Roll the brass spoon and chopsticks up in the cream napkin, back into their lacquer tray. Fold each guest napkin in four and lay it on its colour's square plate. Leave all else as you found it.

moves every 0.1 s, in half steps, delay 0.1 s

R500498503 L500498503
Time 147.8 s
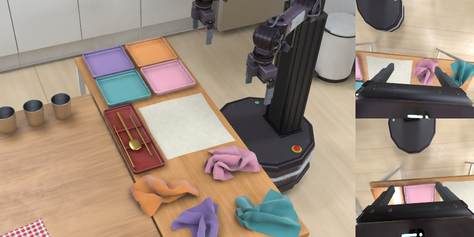C543 R533800699500600500540500408110e579750777 L574788595500600500540500408110e622749670

B502502500
B506508500
B513517500
B519526500
B525533500
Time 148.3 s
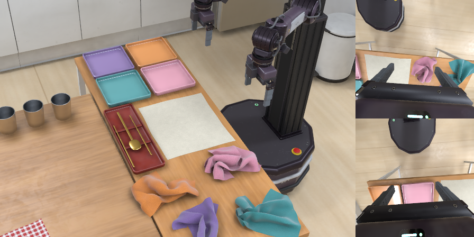C543 R532800694500600500540500408110e578750773 L572787590500600500540499408110e620749666

B530539501
B534544501
B537548500
R503500503 B539551500
L503498503 B540552500
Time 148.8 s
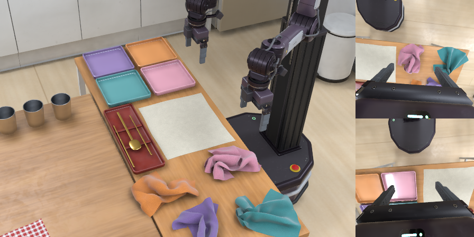C543 R524800664500600500540500408110e571750745 L565788560500600500540500408110e614749639

B540552501
B539552501
B537549500
B534544500
B530539500
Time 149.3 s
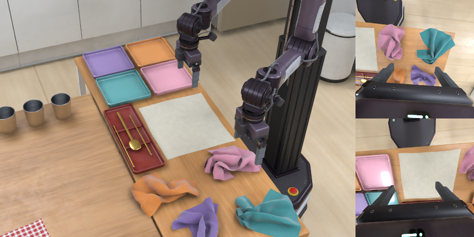C543 R516800629500600500540500408110e562750711 L557788525500600500540500408110e606749604

B525533500
B520526500
B514518501
B508510500
hold
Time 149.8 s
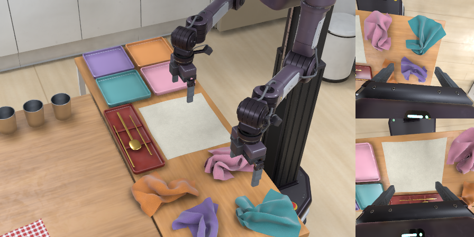C543 R511800611500600500540500408110e558750691 L553788507500600500540500408110e601749584

hold
R502498504
hold
hold
hold
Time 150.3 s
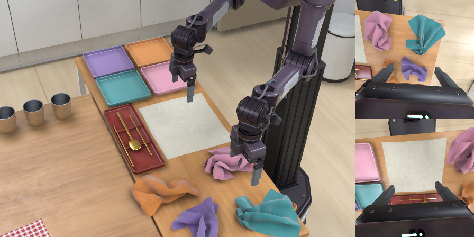C543 R512800612500600500540500408110e557750690 L552788508500600500540500408110e600749583

hold
hold
hold
hold
R502502501 L502502501
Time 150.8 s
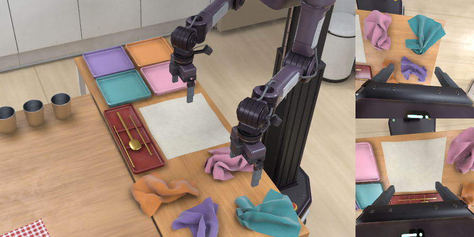C543 R512800611500600500540500408110e557750689 L552788507500600500540500408110e600749583

R500512500e498512496 L500512500e498512496
R502526501e498530496 L502524501e498528496
R500540503e500540497 L500538503e498540499
R500548503e500542497 L500548503e500542500
R500548503e500542497 L500548503e500542500
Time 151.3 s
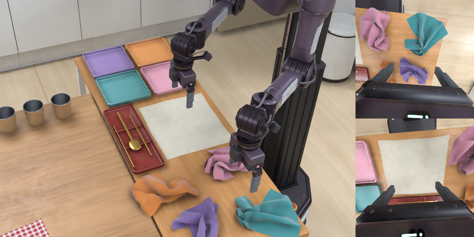C543 R511807611500600500540500408110e557755689 L552795507500600500540500408110e600754583

R503544503e498542499 L502542504e498542499
R503542503e498542499 L500540503e498542499
R500542503e500542497 L502540501e500542497
R500540503e500542497 L502538501e500540497
R500536503e500540497 L500536503e500540497
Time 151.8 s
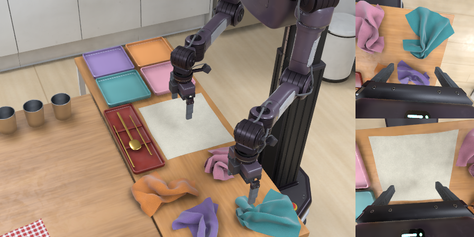C543 R511820611500600500540500408110e557766689 L552808507500600500540500408110e600766583

R500536503e498540499 L500536503e500540497
R502530501e497540497 L502530501e498540496
R502516501e498530496 L502516501e498530496
hold
R500500503
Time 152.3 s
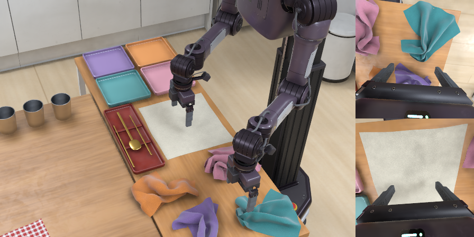C543 R511827611500600500540500408110e557777689 L552815507500600500540500408110e600777582

hold
hold
hold
E492506
E472523
E449541
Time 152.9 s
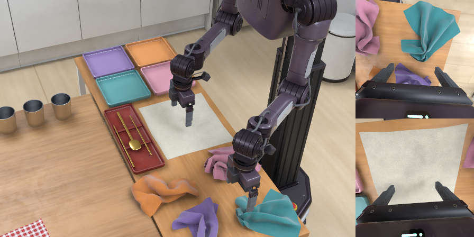C543 R512828611500600500540500408110e557777689 L552815507500600500540500408110e600777582

E439549
E451539
hold
hold
hold
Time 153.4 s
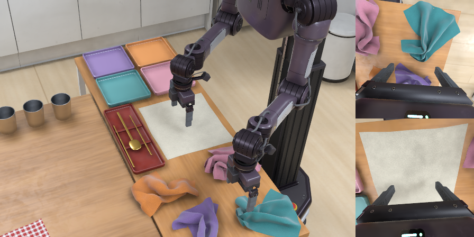C543 R512828611500600500540500408110e557777689 L552815507500600500540500408110e600777582

hold
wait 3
E500490
E500470
E500452
E500451
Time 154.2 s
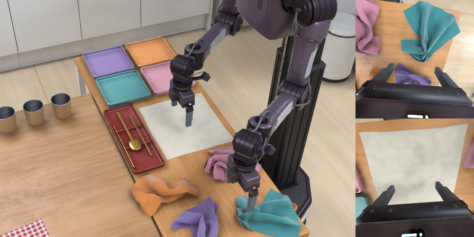C543 R512828611500600500540500408110e557777689 L552815507500600500540500408110e600777582

E500466
hold
hold
hold
hold
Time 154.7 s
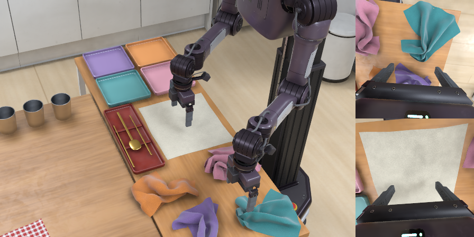C543 R512828611500600500540500408110e557777689 L552815507500600500540500408110e600777582

hold
hold
R496498500500492500496
R489498495500482500489
R482498492500474500500 L501498503
R478498490500470500482
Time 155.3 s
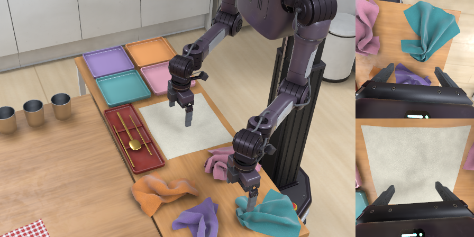C543 R510827610500600500548500412108e557777688 L552815507500600500540500408110e600777582

R476496490500468500500
R476494490500466500493
R476494490498466499500
R476496490498468499500
R485498494500480500500
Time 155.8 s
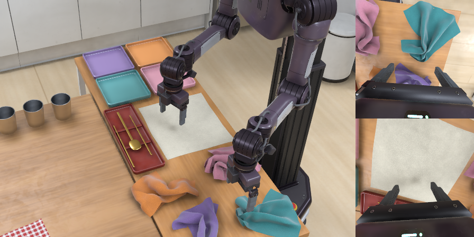C543 R503827607501600500573500432085e554776682 L552815507500600500540500408110e600777582

hold
Re500498491
hold
R496498500499492502493e494498484
R485496494499478502500e486494477
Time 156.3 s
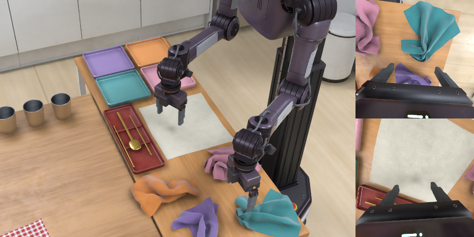C543 R502827606500600501577500437085e553776680 L552815507500600500540500408110e600777583

R480496491498474499486e482494477
R485496494501482498500e487494485
R496498498500492500500e494498493
hold
hold
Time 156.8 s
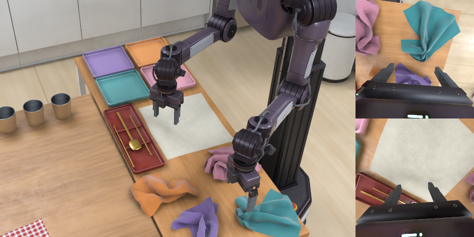C543 R498826604500600500586500450071e550775676 L552815507500600500540500408110e600777582

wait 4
R500498504
hold
hold
R501498503
hold
R499498502498500499496
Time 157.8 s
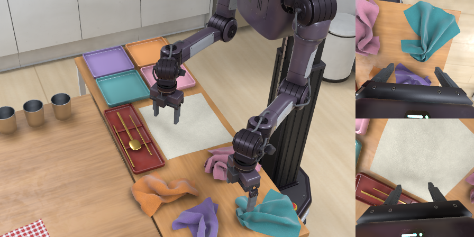C543 R498826604500600500586500449071e550775676 L552815507500600500540500408110e600777583

R493498495493500501500
R484496486486498507488
R471492481478496510500
R464490478474496510494
R466494478475492511500
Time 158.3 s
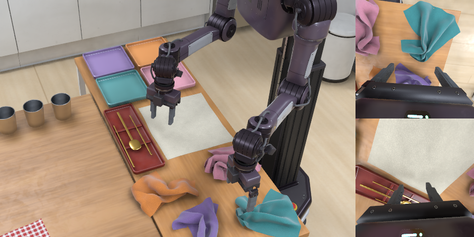C543 R493825601495599488587498451053e549775677 L552815507500600500540500408110e600777582

R471496481483486510497
R478498486492478508500
R480498491501472507496
R484498493503470508500
R485498494506468507496
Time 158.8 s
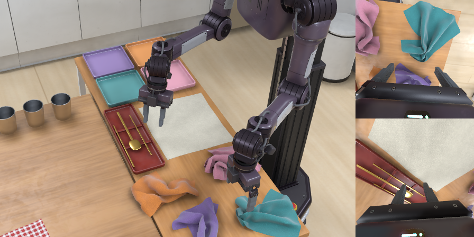C543 R486824596491597478595501469046e545774678 L552815507500600500540500408110e600777582

R486498496506468507500
R485498494506470507496
R486500496506470507500
R486500496506468507496
R486500498507468505500
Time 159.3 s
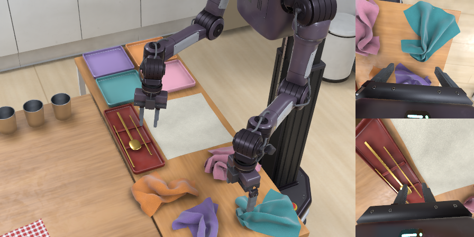C543 R482825594491598481600509499034e537772675 L552815507500600500540500408110e600777583

R487500499507470503497
R490502498512472499500
R489504500517474496497
R491506500518476493500
R493506501518478493500
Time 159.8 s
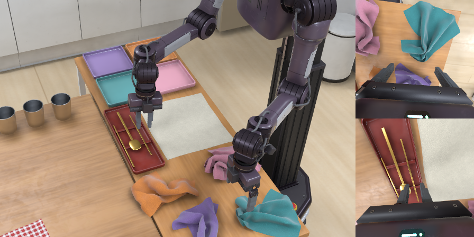C543 R478826593496599490596507527028e530767669 L552815507500600500540500408110e600777583

R497502503515480496500
R498500504510486498500
hold
R501498503500498500503
hold
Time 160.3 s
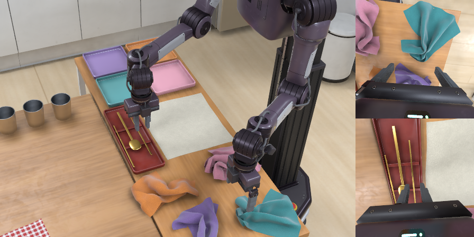C543 R477827593500600500592500540028e524762663 L552815507500600500540500408110e600777583

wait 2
R501498503500500500496
hold
R503498503
R503498503500500500505
hold
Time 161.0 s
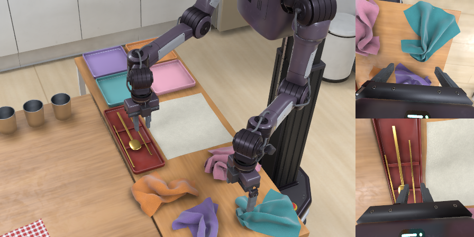C543 R477827593500600500592500540031e524762663 L552815507500600500540500408110e600777583

hold
R499506502
R497514503500500500495
R493522506
R491528505
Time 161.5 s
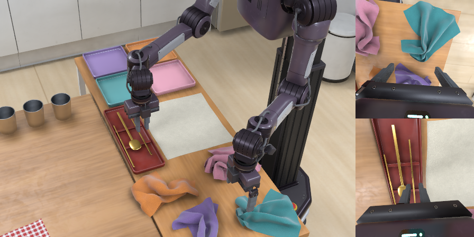C543 R477829593500600500592500540021e523761663 L552815507500600500540500408110e600777583

R493530506
R497528503
R499520502
R501514503
hold
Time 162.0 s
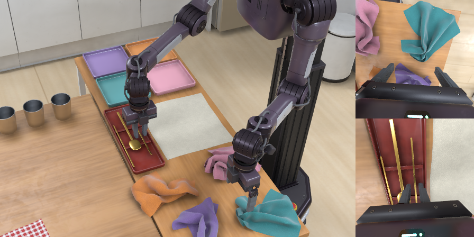C543 R475836594500600500592500540021e520759663 L552815507500600500540500408110e600777583

hold
hold
R501498503500502500479
hold
R501498503
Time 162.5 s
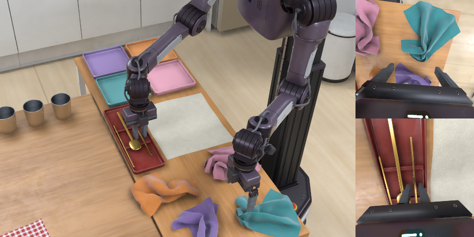C543 R475837594500600500592500539021e520759663 L552815507500600500540500408110e600777583

hold
hold
hold
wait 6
R503498503
hold
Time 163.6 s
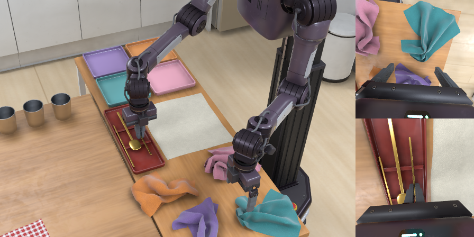C543 R475837594500600500592500539004e520759663 L552815507500600500540500408110e600777583

hold
hold
Re489490495
Re477478492
Re469470491
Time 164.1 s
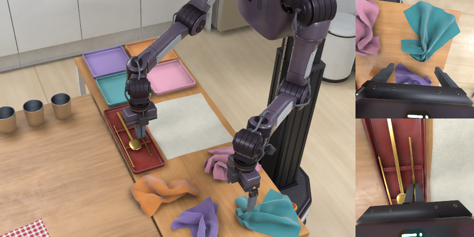C543 R475837594500600500592500539004e520759663 L552815507500600500540500408110e600777583

R501498503e468468488
Re469468486
Re472466484
Re475466482
Re479466482
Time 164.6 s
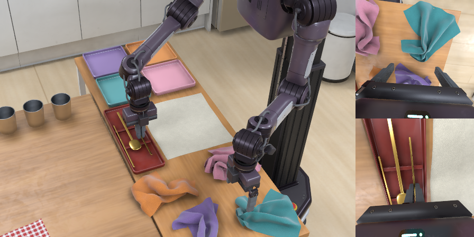C543 R475837594500600500592500539004e512752661 L552815507500600500540500408110e600777583

Re482466481
Re485468480
Re489470480
Re492472479
Re494474480
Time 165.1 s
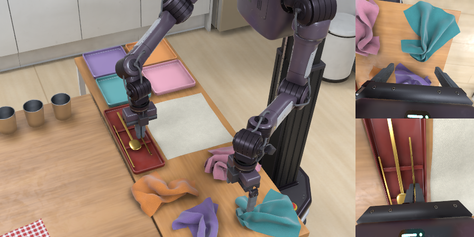C543 R475837594500600500592500539004e507744658 L552815507500600500540500408110e600777583

Re494476480
Re495476481
Re497478481
Re499478482
Re499480482
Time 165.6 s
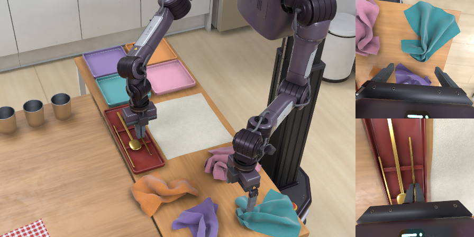C543 R475837594500600500592500539004e505737654 L552815507500600500540500408110e600777583

Re498480484
Re499480487
R503486503
R507470505
R519462511
